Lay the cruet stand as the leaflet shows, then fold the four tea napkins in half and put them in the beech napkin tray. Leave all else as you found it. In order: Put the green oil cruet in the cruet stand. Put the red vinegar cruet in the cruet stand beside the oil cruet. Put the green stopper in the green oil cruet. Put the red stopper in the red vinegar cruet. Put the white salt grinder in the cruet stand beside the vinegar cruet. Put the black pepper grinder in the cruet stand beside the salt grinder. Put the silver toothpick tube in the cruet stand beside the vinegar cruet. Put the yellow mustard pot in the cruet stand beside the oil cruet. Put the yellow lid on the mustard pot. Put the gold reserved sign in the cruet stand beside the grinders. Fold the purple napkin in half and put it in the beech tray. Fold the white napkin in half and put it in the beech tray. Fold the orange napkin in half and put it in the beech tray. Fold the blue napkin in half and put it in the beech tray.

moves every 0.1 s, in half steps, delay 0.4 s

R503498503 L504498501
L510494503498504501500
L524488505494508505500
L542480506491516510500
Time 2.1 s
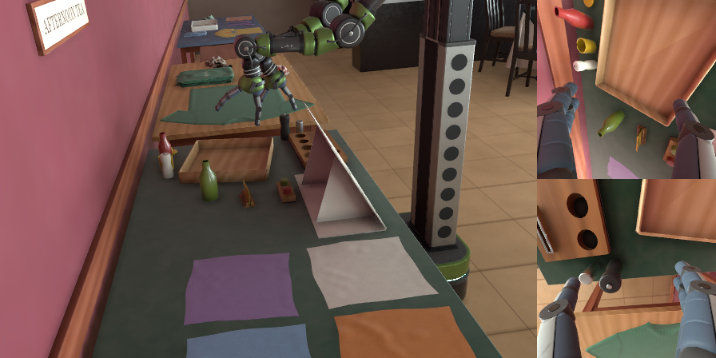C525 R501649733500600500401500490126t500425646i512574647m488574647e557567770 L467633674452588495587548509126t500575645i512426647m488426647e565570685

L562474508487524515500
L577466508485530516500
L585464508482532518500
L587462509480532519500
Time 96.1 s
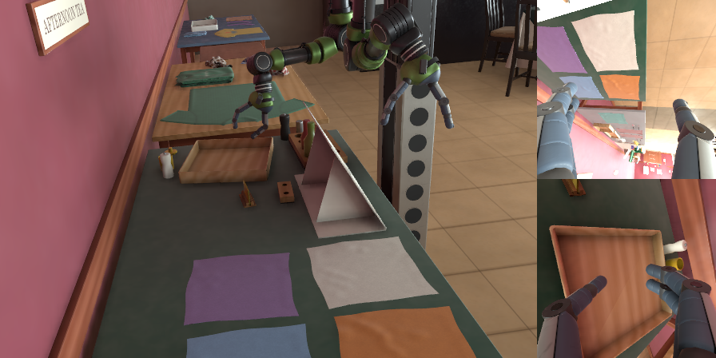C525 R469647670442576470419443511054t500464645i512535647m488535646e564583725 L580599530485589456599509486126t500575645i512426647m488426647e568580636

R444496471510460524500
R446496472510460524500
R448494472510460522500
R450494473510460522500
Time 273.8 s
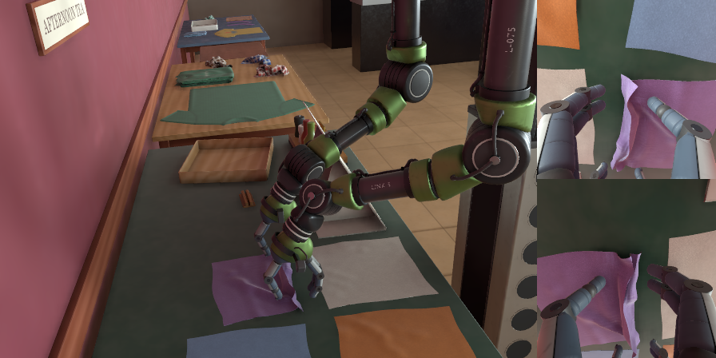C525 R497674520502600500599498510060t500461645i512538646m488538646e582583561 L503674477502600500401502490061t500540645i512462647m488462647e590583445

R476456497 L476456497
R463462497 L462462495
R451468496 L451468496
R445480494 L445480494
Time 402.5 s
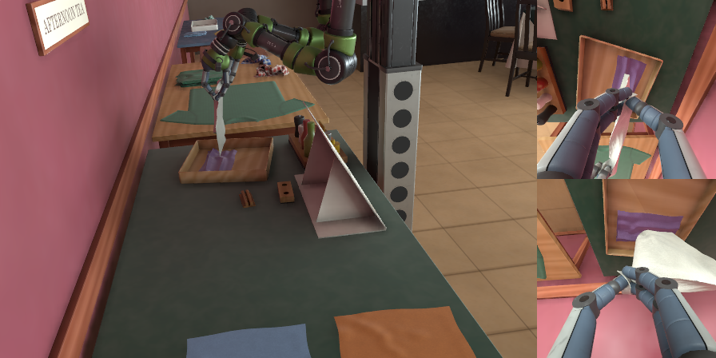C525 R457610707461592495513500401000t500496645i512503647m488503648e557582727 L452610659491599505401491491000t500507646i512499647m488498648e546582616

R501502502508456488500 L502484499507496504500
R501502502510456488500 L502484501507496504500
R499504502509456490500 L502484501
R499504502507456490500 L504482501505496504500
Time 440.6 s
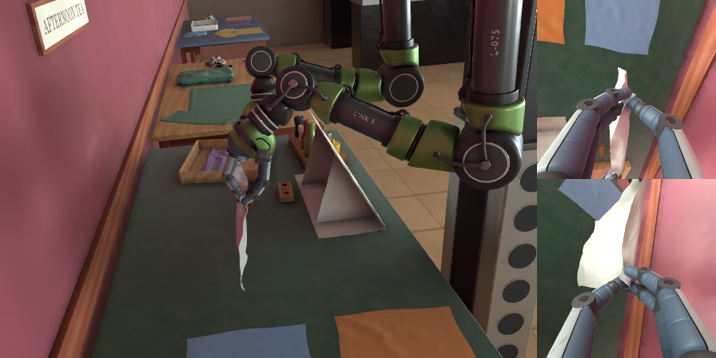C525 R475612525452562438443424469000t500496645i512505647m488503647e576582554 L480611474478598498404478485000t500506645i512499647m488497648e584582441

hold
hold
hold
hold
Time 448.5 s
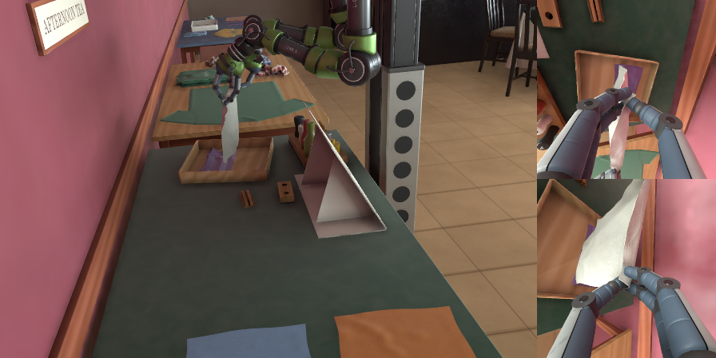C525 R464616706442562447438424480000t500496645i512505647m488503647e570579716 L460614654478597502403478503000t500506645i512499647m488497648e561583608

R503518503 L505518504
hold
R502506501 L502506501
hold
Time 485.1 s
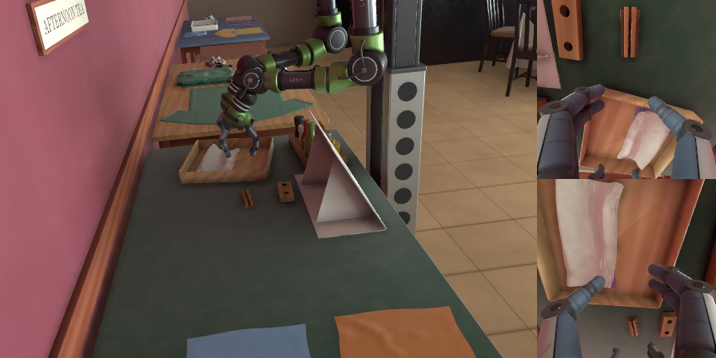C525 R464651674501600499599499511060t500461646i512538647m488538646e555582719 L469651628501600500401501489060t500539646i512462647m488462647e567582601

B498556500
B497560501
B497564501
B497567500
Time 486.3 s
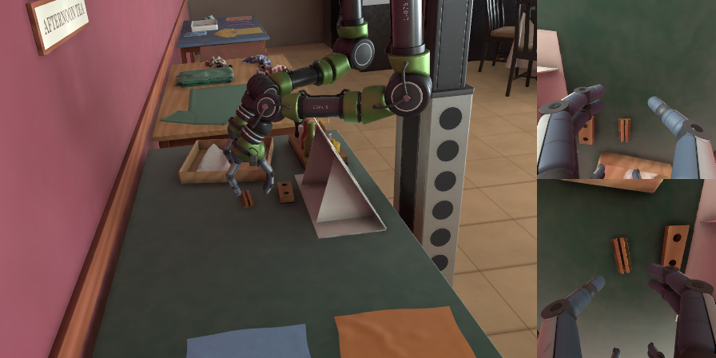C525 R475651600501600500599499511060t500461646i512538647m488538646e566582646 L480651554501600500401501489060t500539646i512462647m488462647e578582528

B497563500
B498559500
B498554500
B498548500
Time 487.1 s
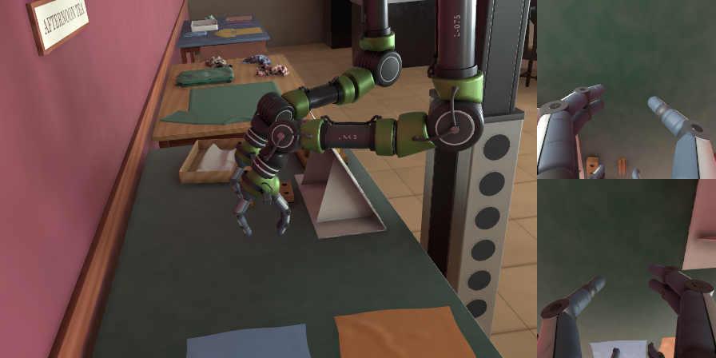C525 R483651549501600500599499511060t500461646i512538647m488538646e573582596 L488651503501600500401501489060t500539646i512462647m488462647e586582477

B499516500
B499509500
B498504500
B491505500
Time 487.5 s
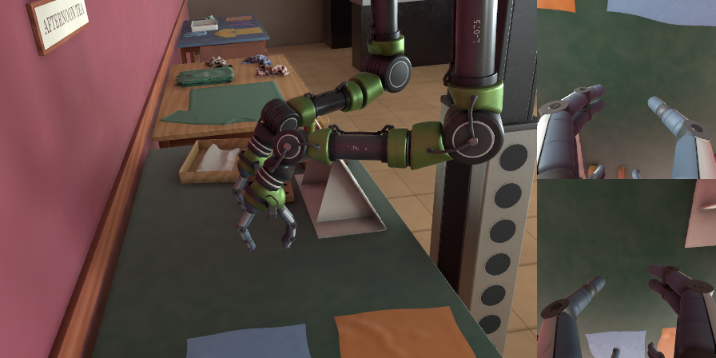C525 R485651537501600500599499511060t500461646i512538647m488538646e575582585 L490651491501600500401501489060t500539646i512462647m488462647e587582467

B480511500
B469517500
B459523500
B451528500
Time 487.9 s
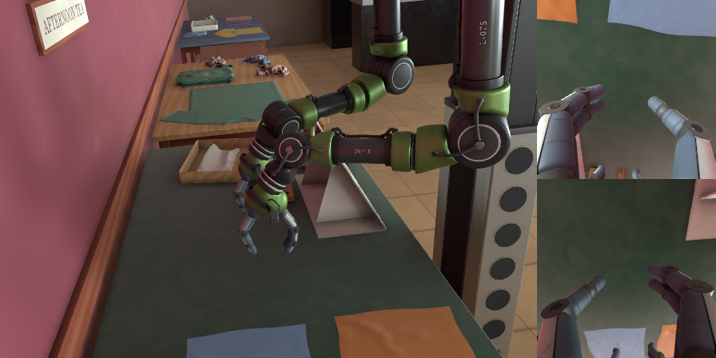C525 R486651534501600500599499511060t500461646i512538647m488538646e577582580 L491651488501600500401501489060t500539646i512462647m488462647e589582462

B445531500
B442533500
B440534500
B440534500
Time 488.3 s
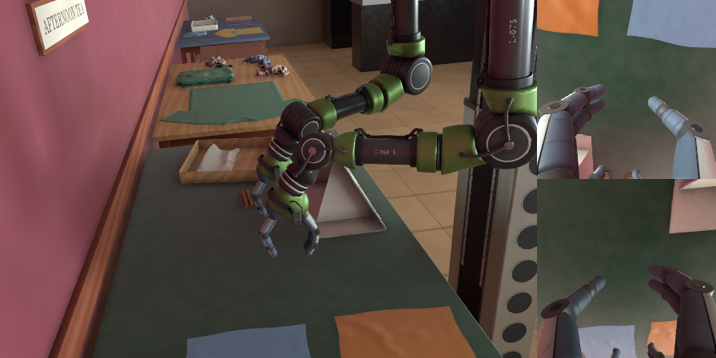C525 R500651529501600500599499511060t500461646i512538647m488538646e588582576 L505651483501600500401501489060t500539646i512462647m488462647e601582457

B442532500
B446530500
B453526500
B461522500
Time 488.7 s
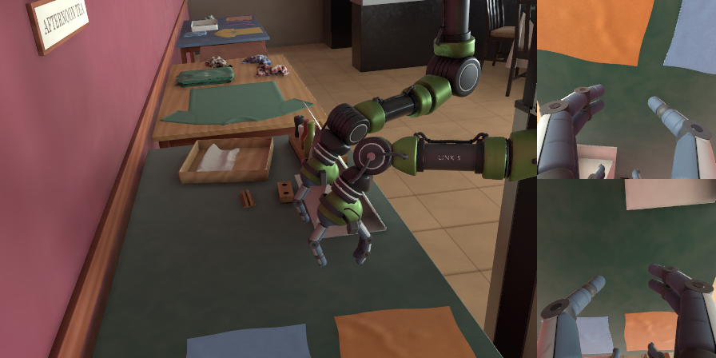C525 R529651516501600500599499511060t500461646i512538647m488538646e619582562 L534651470501600500401501489060t500539646i512462647m488462647e631582444

B471517500
B481511500
B492505500
B498508500
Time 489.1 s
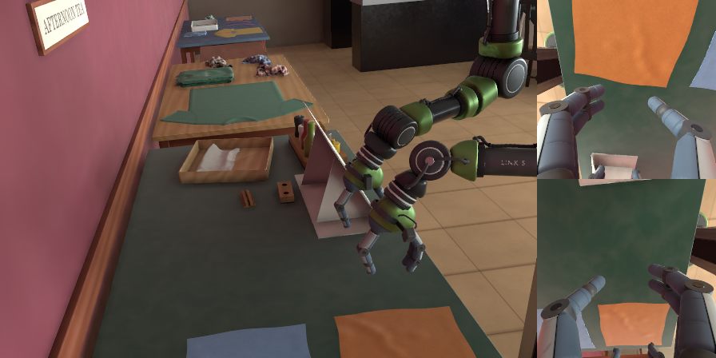C525 R550651507501600500599499511060t500461646i512538647m488538646e640582553 L555651461500600500401500489060t500539646i512462647m488462647e652582435

B501519500
B500534499
B500546500
B499555500
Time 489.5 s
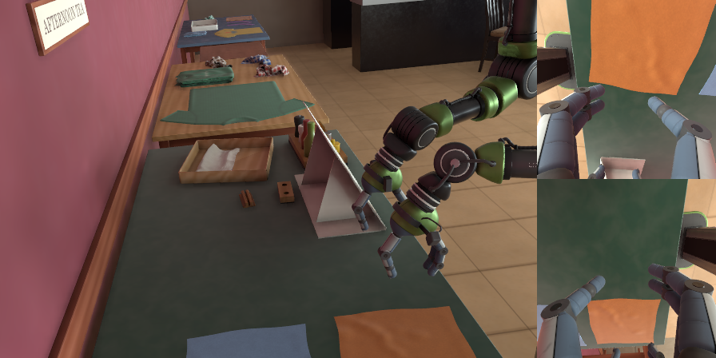C525 R555651504501600500599499511060t500461646i512538647m488538646e645582551 L561651458500600500401500489060t500539646i512462647m488462647e658582433

B500559500
B500559500
B500554500
B500545500
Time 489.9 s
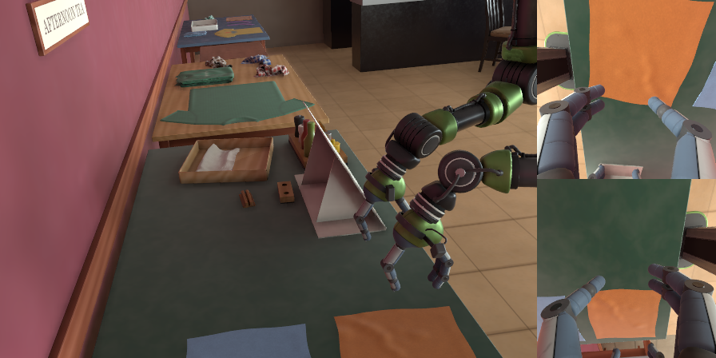C525 R556651491501600499599499511060t500461646i512538647m488538646e646582539 L561651445501600500401501489060t500539646i512462647m488462647e659582421

B500533500
B500520500
hold
hold
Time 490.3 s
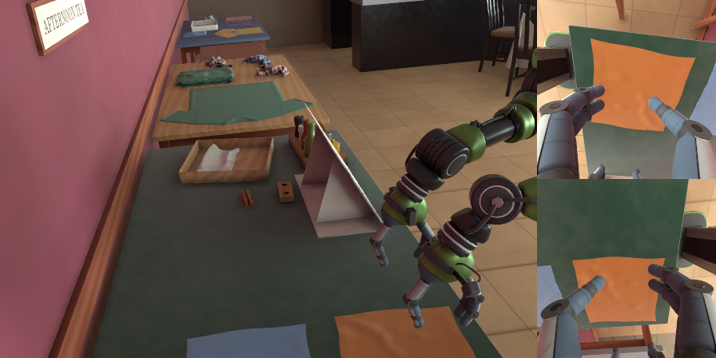C525 R559651464501600500599499511060t500461646i512538647m488538646e649582511 L564651418501600501401501489060t500539646i512462647m488462647e662582393

hold
hold
hold
hold
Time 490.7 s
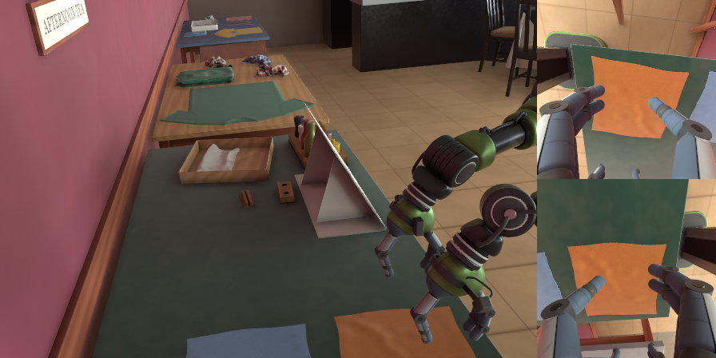C525 R560651460501600500599499511060t500461646i512538647m488538646e650582506 L565651413501600501401501489060t500539646i512462647m488462647e662582388

hold
hold
hold
hold
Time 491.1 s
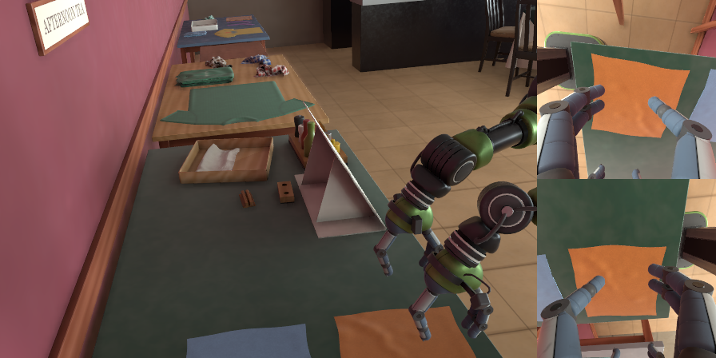C525 R559651461501600500599499511060t500461646i512538647m488538646e650582506 L565651415501600500401501489060t500539646i512462647m488462647e662582388

R499508502 L498508501
R496518501500502500500 L492518498500502500500
R492534500 L487534494
R490544499500504500500 L483546493500504500500
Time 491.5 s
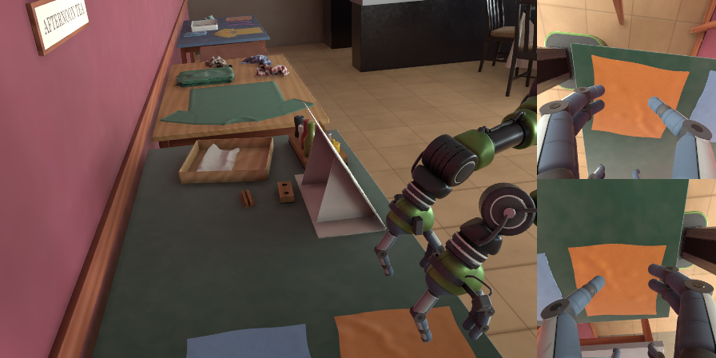C525 R560651460501600500599499511060t500461646i512538647m488538646e650582506 L565651414501600500401501489060t500539646i512462647m488462647e662582388

R490552499500504500500 L483552495500504500500
R490554499500504500500 L483554495500504500500
R491554502500504500500 L482554497500504500500
R491554502500504500500 L487554496500504500500
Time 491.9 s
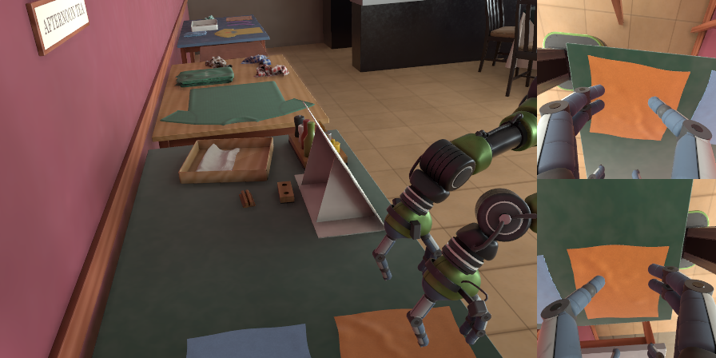C525 R558656460501600500599499510060t500461646i512538647m488538646e648582505 L563656413501600500400501490060t500539646i512462647m488462647e660583389

R494554500499504502500 L488552497500504500500
R494552498501504502500 L490552497500504500500
R496552499 L492550498
R498550499500504500500 L494550498
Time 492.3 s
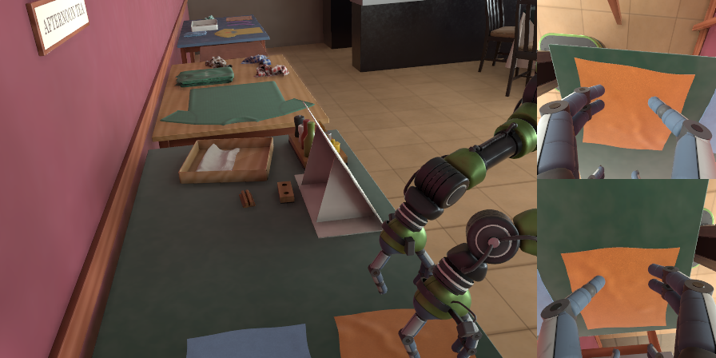C525 R557663460502600500600498508060t500461646i512538647m488538646e645583503 L560663413501600500400501492060t500539646i512462647m488462647e657583390

R500544500 L498544499499502502500
R499536502 L499536498
R502526501 L500526500
R500516500 L502518499
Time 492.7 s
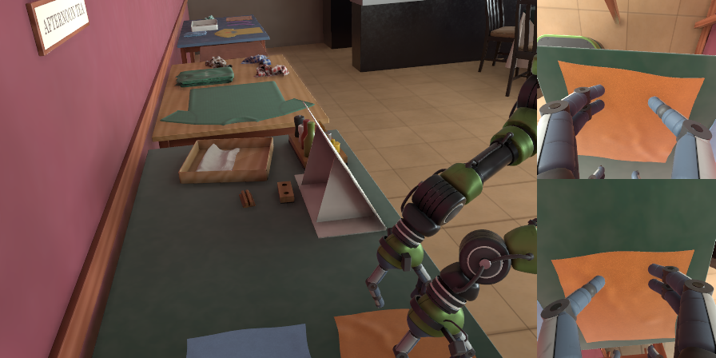C525 R556672460501600500600499506060t500461646i512538647m488538646e642583501 L558672412502600500400502494060t500539646i512462647m488462647e652583391

R502510501 L502510501
R502504501
hold
hold
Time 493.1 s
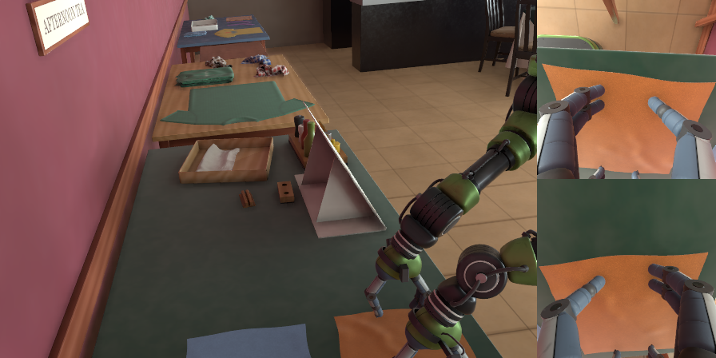C525 R555678460501600500600499505060t500461646i512538647m488538646e639583500 L558678412501600500400501495060t500539646i512462647m488462647e649583392

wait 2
R502504501 L502504501
R502508501 L502508501
R502510501 L502510501
R502508501 L500508500
hold
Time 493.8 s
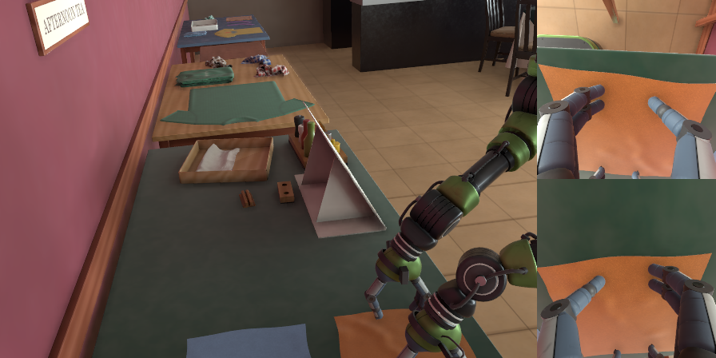C525 R555679460501600500600499505060t500461646i512538647m488538646e639583499 L558679412501600500400501495060t500539646i512462647m488462647e648583392

hold
hold
Lt500501500m500501500
Rt500505500i500495500m500495500 Lt500495500i500505500m500505500
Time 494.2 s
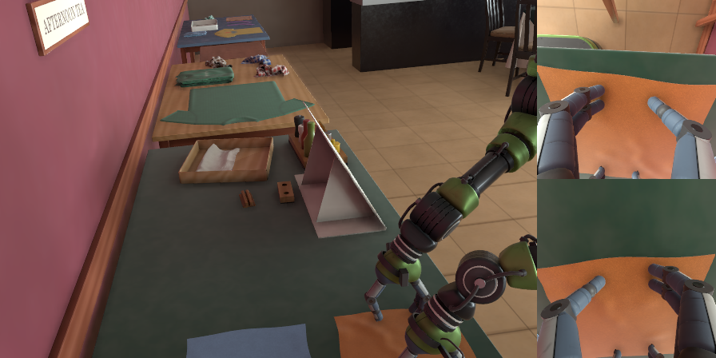C525 R555680460501600500600499505059t500461645i512538647m488538646e638583499 L558680412501600500400501495060t500539646i512462647m488462647e648583393

hold
Rm500495500 Lt500495500
Rt500505500i500495500m500495500 Lt500495500i500505500m500505500
Rt500505500i500495500m500495500 Lt500495500i500505500
Rt500505500i500495500m500495500 L504502499t500495500i500505500m500505500
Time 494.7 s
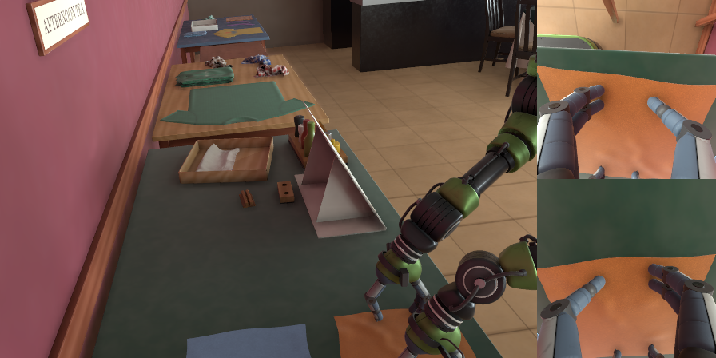C525 R555680460501600500600499505059t500461645i512537647m488537646e638583499 L557680412501600500400501495059t500538646i512462647m488462647e647583393

Rt500505500i500495500m500495500 Lt500495500i500505500m500505500
Rt500505500i500495500m500495500 Lt500494500i500505500m500506500
Rt500505500i500495500m500495500 Lt500494500i500505500
R504504501t500505500i500495500m500495500 Lt500494500i500506500m500506500
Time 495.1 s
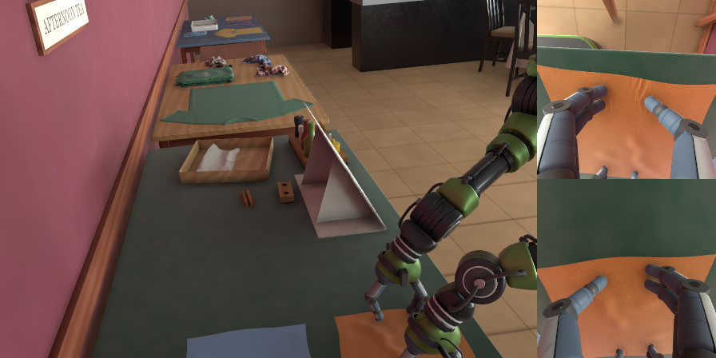C525 R555680460501600500600499505050t500465646i512532647m488530646e638583499 L557680412501600500400501495050t500533646i512467647m488464647e647583393

Rt500506500i500495500m500495500 Lt500494500i500506500
Rt500501500i500494500m500495500 Lt500494500i500506500m500506500
Rm500495500 Lt500494500i500506500
Ri500494499m500495500 Lt500493499i500506499m500506499
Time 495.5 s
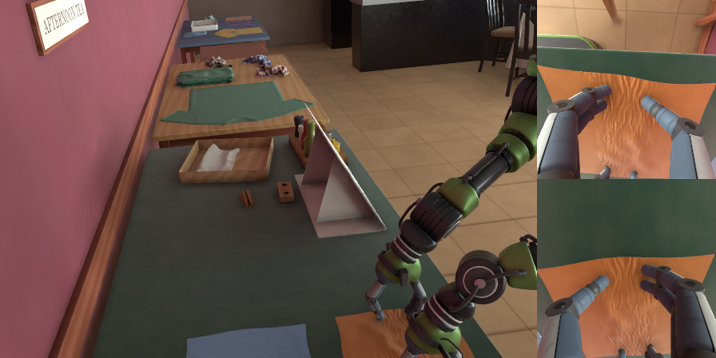C525 R555680460501600500600499505042t500467646i512527647m488525646e638583499 L558680412501600500400501495042t500528646i512472647m488466647e648583393

Ri500494499m500495500 Lt500493499i500506500m500507499
Ri500494500m500495500 Lt500493499i500505500
Ri500495500m500495500 Lt500494500i500505500m500506500
Ri500495500m500495500 Lt500495500i500506500m500505500
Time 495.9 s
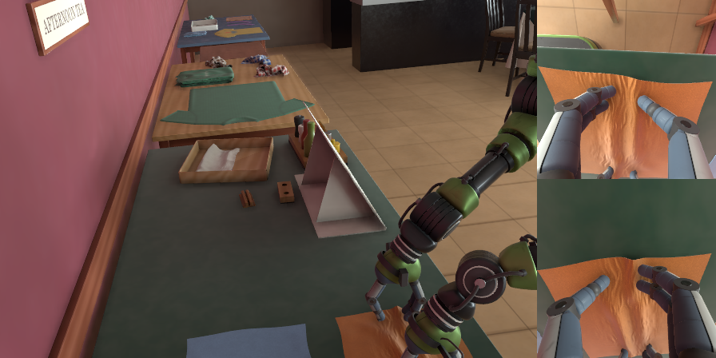C525 R555680460501600500600499505037t500467646i512524647m488520646e638583499 L557680412501600500400501495033t500524646i512478647m488468647e648583393

Ri500494500m500495500 Lt500494500i500506500m500505500
Rm500495500 L504504499501500498500t500499500i500505500m500505500
Ri500499500m500495500 Li500506500m500506500
Rm500495500 Lt500500499i500506500m500506500
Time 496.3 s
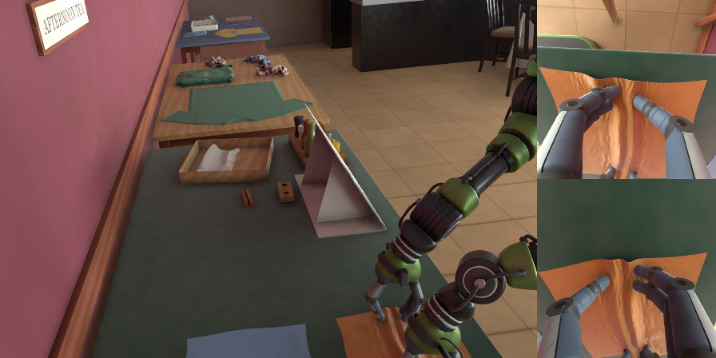C525 R555680460501600500600499505032t500467646i512518647m488514647e638583499 L557680412501600500400501495022t500518646i512483647m488475647e648583393

Rm500495500 Li500506499m500506499
Rm500494500 Li500506499m500504499
R504504501m500494500 Li500506499m500502499
Rt500503499i500497499m500498499 Li500505500
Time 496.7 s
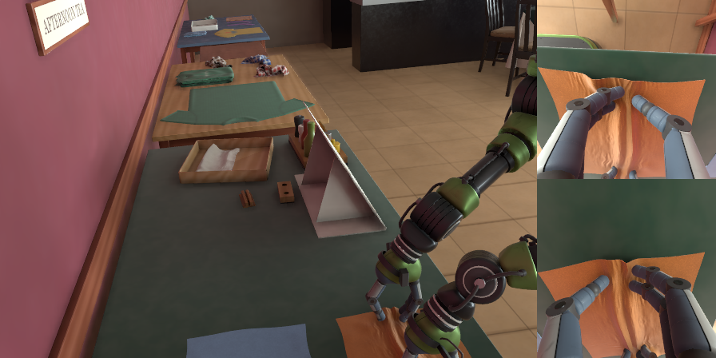C525 R555680460501600500600499505028t500467646i512516647m488508647e638583499 L557680412501600500400501495015t500517646i512490647m488479647e647583393

Rt500507498i500494498m500497497 Lt500498499i500500499m500503499
Rt500510498i500492498m500495497 Lt500495498i500503498m500505498
Rt500510498i500493498m500496498 Lt500491497i500505497m500508498
Ri500494498m500497499 Lt500491497i500506498
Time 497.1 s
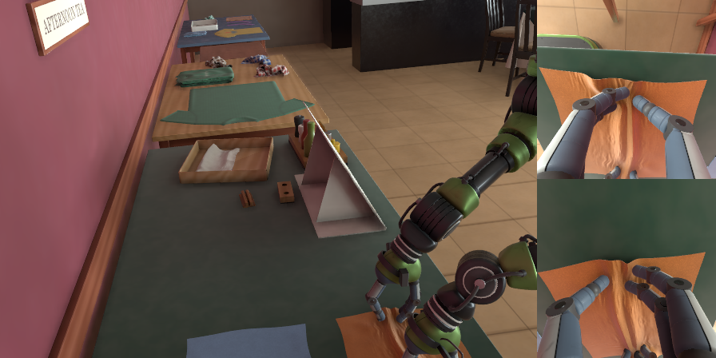C525 R555680460501600500600499505026t500467646i512516647m488503647e638583499 L557680412501600500400501495013t500517646i512496647m488479647e647583393

Rt500505499i500495498m500497499
Ri500495499m500497500
Lm500502500
Rt500502500i500497500m500497500 Lt500495499i500505498
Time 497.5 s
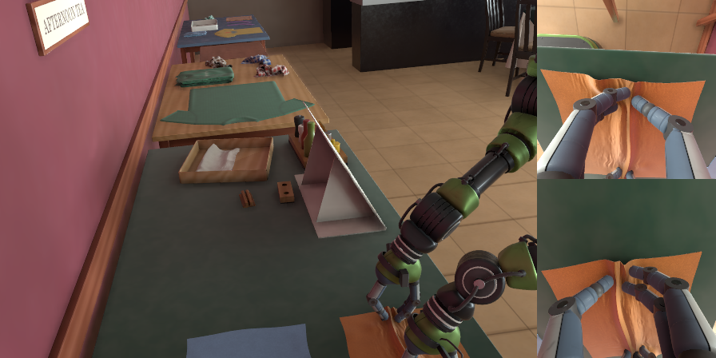C525 R555680460501600500600499505013t500475644i512511646m488499644e638583499 L557680412501600500400501495008t500515644i512497646m488482646e647583393

Rt500503500i500497500 Lm500502500
Li500506498
Ri500497499 Lt500495498m500502499
Rt500503499
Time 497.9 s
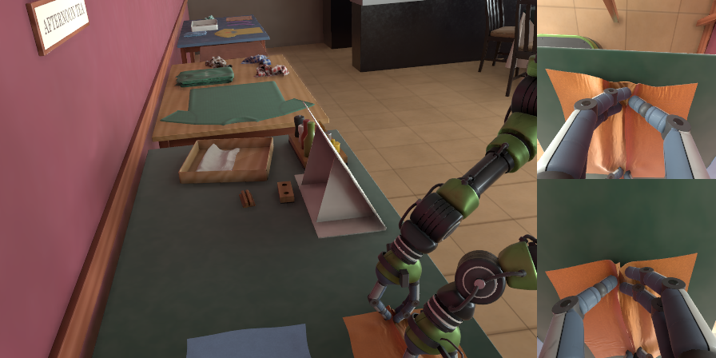C525 R555681460501600500600499505005t500479643i512506644m488496644e638583499 L557680412501600500400501495002t500512644i512498646m488487645e647583393

hold
Ri500498500
hold
R500500500t500503500 Lm500501500
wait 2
Rt500503499i500498499
Ri500497499
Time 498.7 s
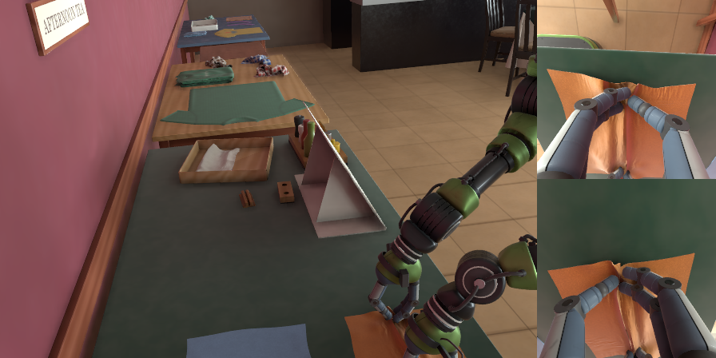C525 R555680460501600500600499505001t500481643i512503644m488495645e638583499 L558680412501600500400501495000t500511644i512497646m488489644e647583393

hold
Rt500505499i500496499m500496498 Lt500493497i500508497m500503499
Rt500511496i500492496m500492495 Lt500488494i500513494m500507497
Rt500514494i500490495m500490494 Lt500486493i500515493m500509496
Ri500490495 Lm500508497
Rt500513495
Lt500487494
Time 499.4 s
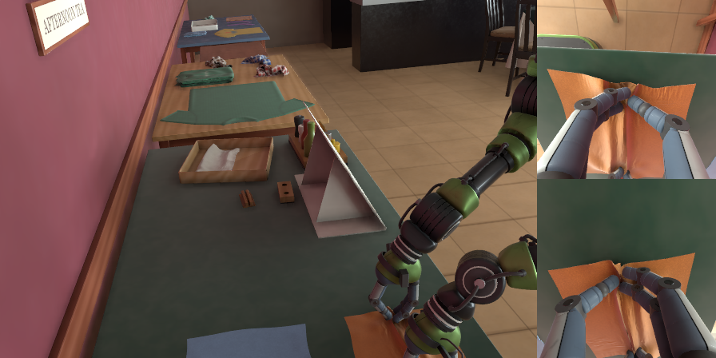C525 R555680460501600500600499505001t500481644i512503645m488496645e637583499 L558680412501600500400501495000t500510644i512497646m488489645e647583393

hold
hold
R502498501 L502500501
R502496501 L501498502
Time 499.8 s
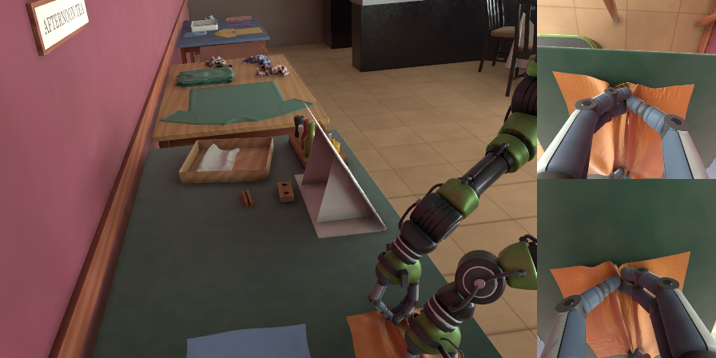C525 R555680460501600500600499505000t500483643i512500644m488495644e637583499 L558680412501600500400501495000t500508643i512498646m488494643e647583393

R502494501 L501494502
R502490501 L501492502i500515493
R504486501 L504486501
R504480499i500493497 L503480503
R502476499 L503476503
R501474496 L503474503m500504499
R501472498 L501474502t500487494
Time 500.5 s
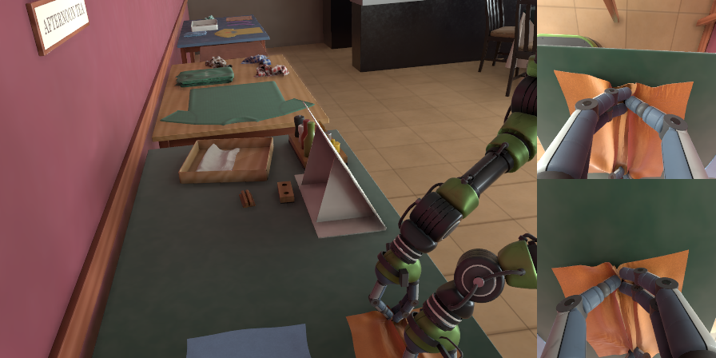C525 R555680460501600500600499505000t500484643i512499643m488495644e638583499 L557679413502600500400502495000t500507643i512498646m488494643e648583393

R501474498 L501474502
R501478498 L502478501i500515493m500504498
R502484499 L502484501i500516492m500505498
L502490501
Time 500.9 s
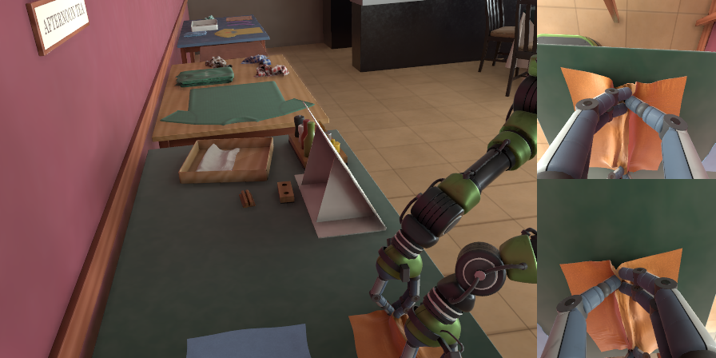C525 R555677460501600500600499505000t500484643i512498643m488495644e639583500 L558676413501600500400501495000t500507643i512498646m488495643e649583392

hold
R502498501
hold
hold
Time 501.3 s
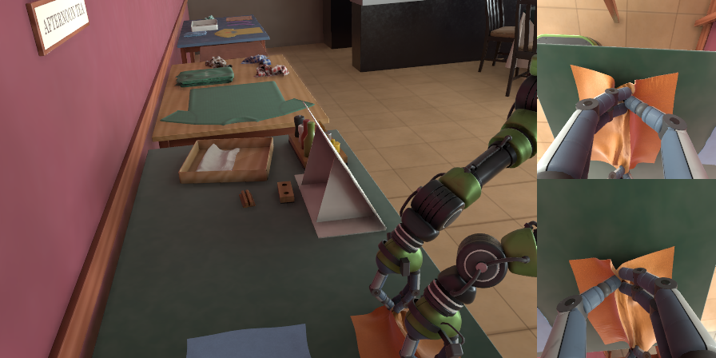C525 R555673459501600500600499505000t500484643i512498643m488495644e641583501 L558673413501600500400501495000t500506643i512498646m488495643e651583392

R502492501 L500492500
R502484501 L500484500
R502472501 L502472501
R502462501 L502462499
R502450501 L504452499
R502442501 L502444499
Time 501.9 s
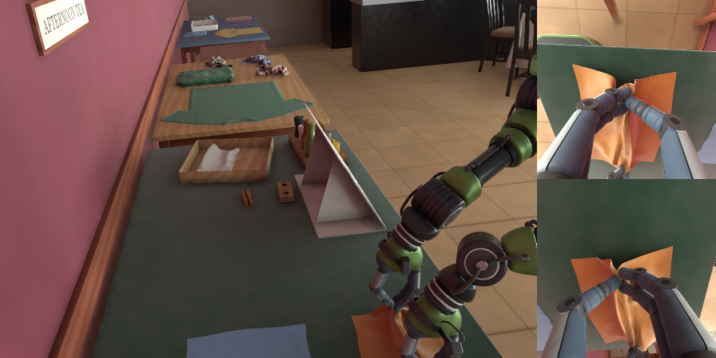C525 R555672459501600500600499505000t500484643i512498643m488495644e641583501 L557672413501600500400501495000t500506643i512498646m488495643e651583392

R502436501 L502438501
R502434501 L502432501
R502432501 L502430501
R500432500 L502430501
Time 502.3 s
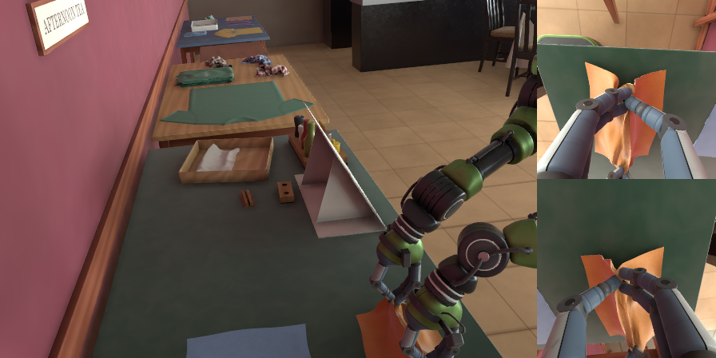C525 R555667459501600500600499505000t500484643i512498643m488495644e643583502 L557667413501600500400501495000t500506643i512498646m488495643e653583391

R502434501 L502434501
R502440501 L502440501
R502448501 L502448501
R502456501 L502456501
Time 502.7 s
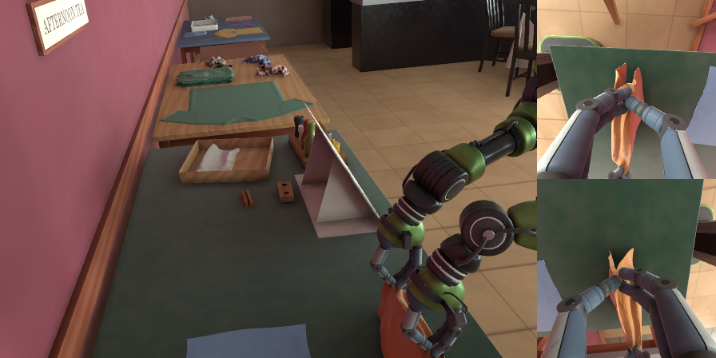C525 R555656459501600500600499505000t500484643i512498643m488495644e646583503 L558655413501600500400501495000t500506643i512498646m488495643e656583390

R502466501 L502466501
R502476501 L502476501
hold
hold
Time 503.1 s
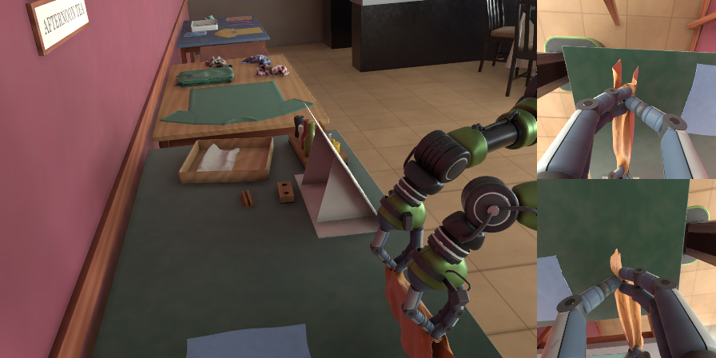C525 R555647459501600500600499505000t500484643i512498643m488495644e646583504 L558647413501600500400501495000t500506643i512498646m488495643e657583390

hold
hold
R502498499
hold
